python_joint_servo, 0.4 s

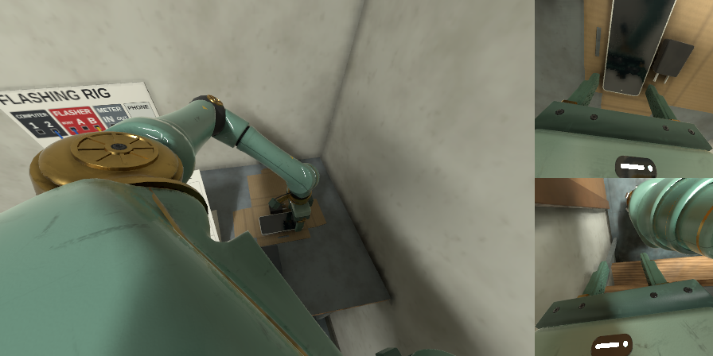R joints 5 19 -44 126 76 -147 42, 251 -112 860, 0 1 -100, -94 34 0, 56. L joints 69 55 -104 104 85 -71 51, 382 285 832, 0 0 -100, 45 89 0, 82. Torso joints 404. Base. Head 53 48. Camera 92 63 1438, 40 53 -75, 80 -60 0
right.servo_j([0.095, 0.338, -0.771, 2.207, 1.321, -2.573, 0.726])
right.gripper.move(0.056)
left.servo_j([1.207, 0.952, -1.823, 1.811, 1.476, -1.247, 0.883])
left.gripper.move(0.082)
torso.move(0.404)
base.move(0.000, 0.000, 0.000)
head.move(0.922, 0.846)

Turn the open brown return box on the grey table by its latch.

right.servo_j([0.095, 0.337, -0.772, 2.207, 1.321, -2.574, 0.727])
left.servo_j([1.298, 1.091, -1.778, 1.868, 1.599, -1.316, 0.865])
